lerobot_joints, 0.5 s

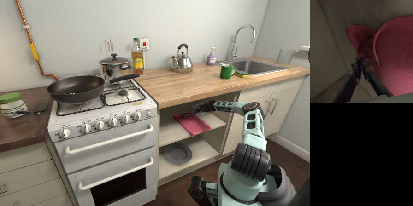R joints 105 84 59 63 -9 28 25, 375 -690 552, 77 -26 -58, -49 34 -80, 4. Torso joints 50. Camera 221 499 1287, 31 -83 -47, -94 -35 0
{"j1.pos": 104.8, "j2.pos": 83.5, "j3.pos": 58.6, "j4.pos": 63.3, "j5.pos": -9.3, "j6.pos": 27.8, "j7.pos": 25.0, "grip.pos": 3, "t1.pos": 49.6}

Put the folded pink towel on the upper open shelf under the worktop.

{"j1.pos": 98.8, "j2.pos": 89.1, "j3.pos": 61.8, "j4.pos": 50.8, "j5.pos": -8.6, "j6.pos": 30.3, "j7.pos": 21.0, "grip.pos": 0, "t1.pos": 49.6}
